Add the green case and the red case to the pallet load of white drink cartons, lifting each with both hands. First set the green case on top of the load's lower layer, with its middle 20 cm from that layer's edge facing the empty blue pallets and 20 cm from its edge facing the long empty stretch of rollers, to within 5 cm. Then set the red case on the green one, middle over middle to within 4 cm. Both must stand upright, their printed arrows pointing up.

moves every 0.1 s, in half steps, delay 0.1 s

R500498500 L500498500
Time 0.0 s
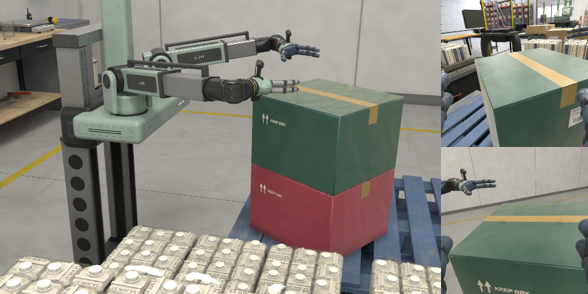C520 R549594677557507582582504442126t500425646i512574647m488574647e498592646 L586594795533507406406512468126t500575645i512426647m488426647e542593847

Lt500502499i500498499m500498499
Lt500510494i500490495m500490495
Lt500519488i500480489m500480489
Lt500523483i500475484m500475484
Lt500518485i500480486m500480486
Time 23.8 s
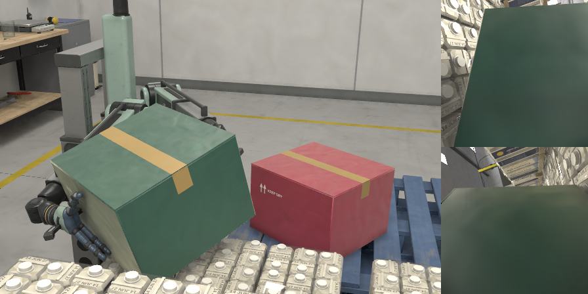C520 R423664560582491444521597516126t500398626i512602629m488603628e379665618 L503657622501530405469410471126t500602625i512398629m488399629e492638704

R530486520503500495500 L481520540559486489500t500499501
R532488521503500497500 L483526541557486486500
R533488523501500498500 L489532543556486484500
R535488524501498498500 L487536540552488485500
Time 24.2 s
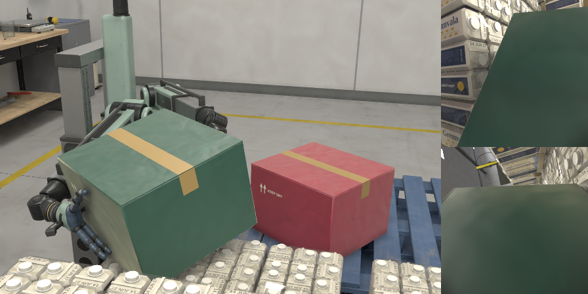C520 R425664561583493444515598511126t500399626i512602629m488603628e381663619 L505661631508552415477418448126t500600626i512398629m488398629e490631706

R537488524501498498500 L487538534547490486500t500503499
R541490525502498499500 L483536526540494488500t500509494
R540492527503498497500 L478532519534498490500t500518488
R537494524503498495500m500499501 L473530509524502494500t500529480
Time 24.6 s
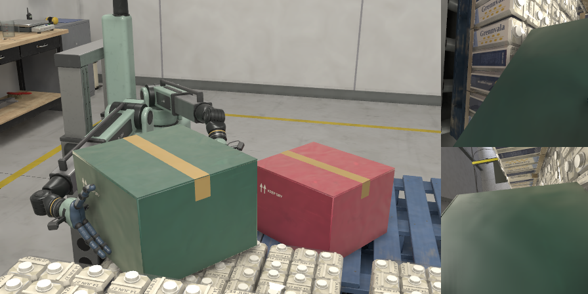C520 R427663563583498444505600504126t500399626i512602629m488603628e383660621 L508668640516568428485430430126t500581639i512398629m488398629e488629706

R535494524504498493500 L475538508517504498500t500527479
R532496521506498491500 L480538505512506501500t500524479
R525498515506498491500m500498501 L486534507508508500500t500520481
R514498508506498491500 L497520512504506499500t500515484
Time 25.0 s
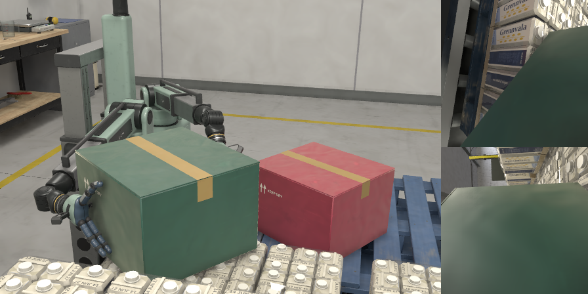C520 R429662564583499445499600498126t500399626i512602629m488604627e384659622 L508674642516573434493434425126t500602625i512398629m488398629e489632706

R502498499506498493500m500497502 L511508520502504501500
R496496493503498495500 L519500522499502502500t500511487
L522496518t500507492
Lt500501499
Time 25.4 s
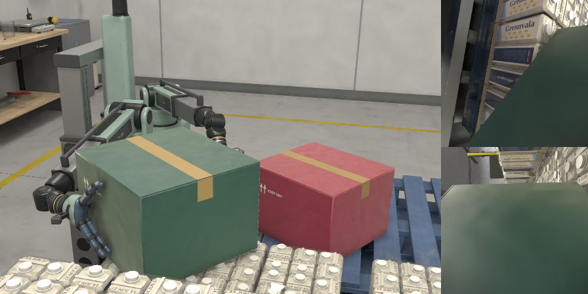C520 R428662564584500446498600498126t500399626i512602629m488601629e383659621 L509676645514573433495433426126t500604624i512398629m488398629e491633709

Lt500499501
Rm500501499 Lt500499501
R501498502
L501498502
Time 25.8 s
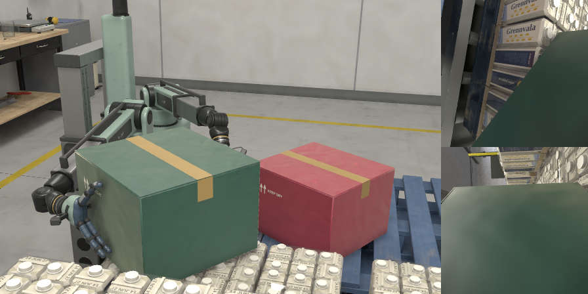C520 R428662563584499446500600498126t500399626i512602629m488601630e383659621 L510676646514573433494433426126t500603625i512398629m488398629e491633710

R495496509m500502499 L495494511t500499500
R485494519 L487490526
R466488541m500502499 L469488548
R454486558m500501499 L451488566
R450484565 L444490572
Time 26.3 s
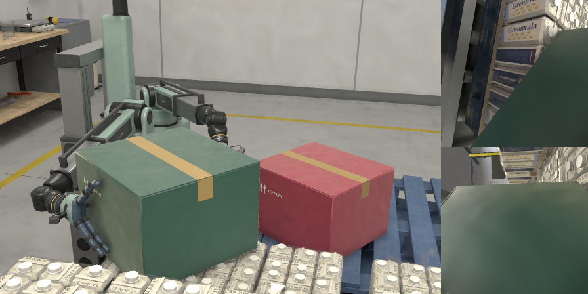C520 R425661567584499446501600499126t500399626i512602629m488603628e380659626 L507675650514573433494433426126t500602626i512398629m488398629e487632716

R455486558m500499500 L448492563
R480490544503500497500 L458494534504502499500
R504494532504500493500 L467496501508504494500
R524496525506502487500 L469496477513506491500
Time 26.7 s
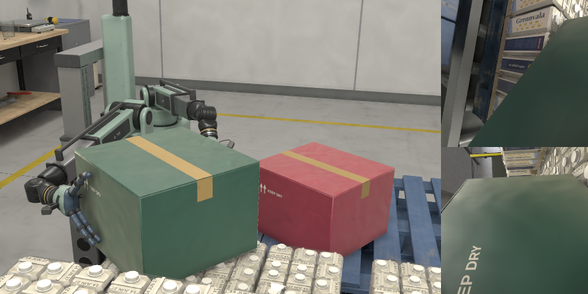C520 R418660576584498445501600499126t500399626i512602629m488601629e376658633 L498674659514574434493434425126t500602626i512398629m488398629e480631722

R535496524508500484500m500501499 L471496468513506491500
R538498512m500501499 L471498461512508493500
R536500495 L476502452t500503498
R537502469 L479506432t500506497
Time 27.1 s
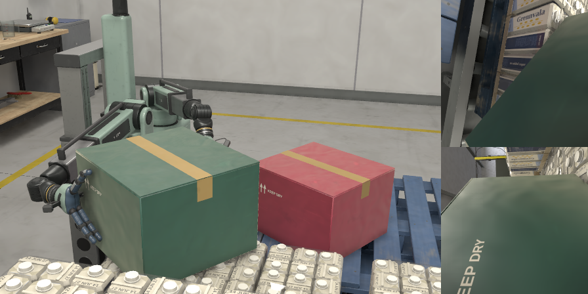C520 R419659577583497444502600496126t500399626i512602629m488604627e377658634 L497672657516575436494436424126t500597629i512398629m488398629e479630719

R536502443 L482508410t500508495
R538504421m500497503 L483508392t500510493
R541504407 L484508382t500511491
R540504403m500494505 L482506379t500512490
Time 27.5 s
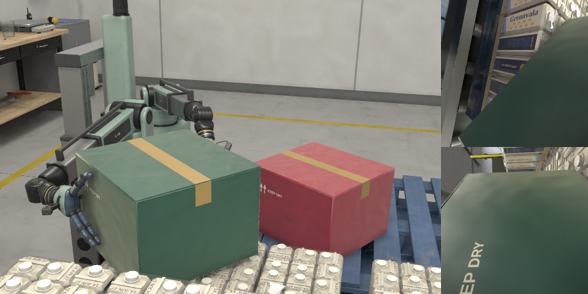C520 R420659568584499445500600499126t500399626i512602629m488607625e377657623 L498673646515574435496435424126t500596631i512398629m488398629e481630707

R539506407 L483506384t500513489
R540504422m500490508 L482504398t500514488
R537502439m500489509 L478504418t500514488
R524502463505502481500m500488509 L482502452509514490500t500514487
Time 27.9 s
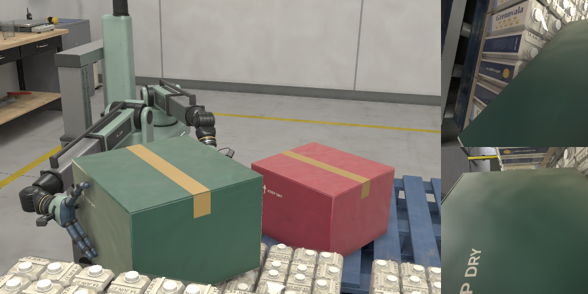C520 R422659553584500445499600500126t500399626i512602629m488607625e377657609 L500673631515575436496436423126t500598629i512398629m488398629e483630693

R508500479504500485500 L488502484505512491500t500514486
R480498490501500490500m500488509 L502500523499510496500t500514486
R456496494499500496500m500489507 L520496551492506498500t500513487
R453494498497500497500 L523494552t500511488
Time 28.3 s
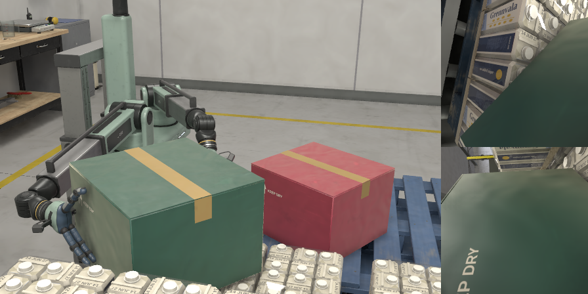C520 R420660549584500446500600500126t500399626i512602629m488598631e375657606 L500674630514575435495435424126t500603625i512398629m488398629e484630695

R467496499498500499500m500503499 L520498534496502499500t500503497
Rm500508496 Lt500500499
Rm500507495 Lt500499501
Rm500503497
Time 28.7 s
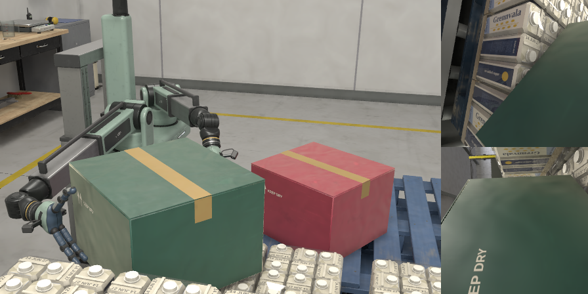C520 R415660549584499446500600499126t500399626i512602629m488601631e371657605 L502674635514573433495433426126t500602626i512398629m488398629e485631700

hold
R501498502
L501498502
R503498503 L503498503
R503496503
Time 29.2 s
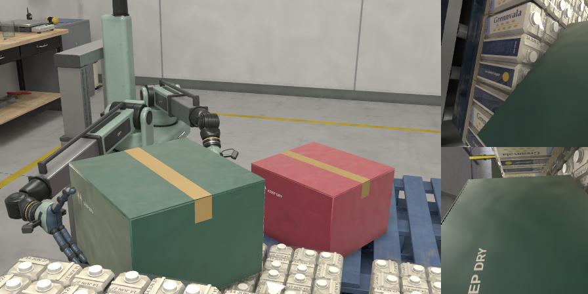C520 R415660549584499446500600499126t500399626i512602629m488602629e371658606 L503674635514573433494433426126t500602626i512398629m488398629e486631700

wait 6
R501498502
hold
R501496502
R496480499497502503500 L506496510
R491460494492502506500 L513490520
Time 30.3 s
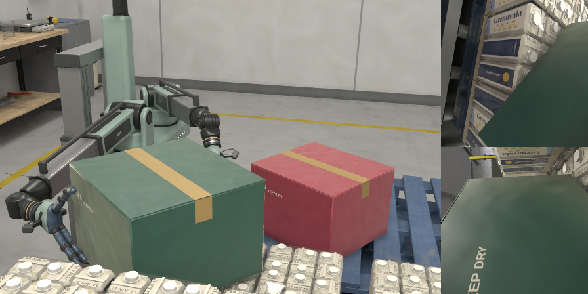C520 R415660549584499446500600499126t500399626i512602629m488602629e371657606 L503674635514573433494433426126t500602626i512398629m488398629e486631700

R484428490487504511500 L524484535501498502500
R479398486481506516500 L534476550503496503500
R478368490476508519500 L543470565503496503500
R483348495473508522500 L552466578503494503500
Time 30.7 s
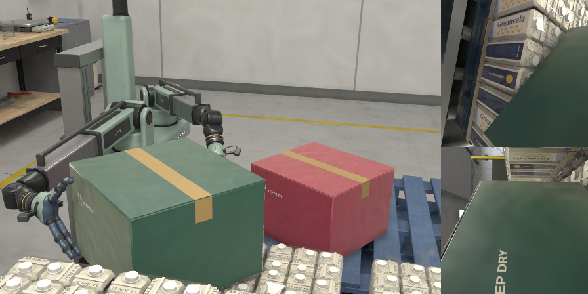C520 R412648547583501444493599491126t500399626i512602629m488602629e369644605 L507671641514574434496434425126t500602626i512398629m488398629e489628706

R492336506472508521500 L555464587503494503500
R506332518474506520500 L562464595503494503500
R521334530474506518500 L565462598503494503500
R537338541477504517500 L568464603503492503500
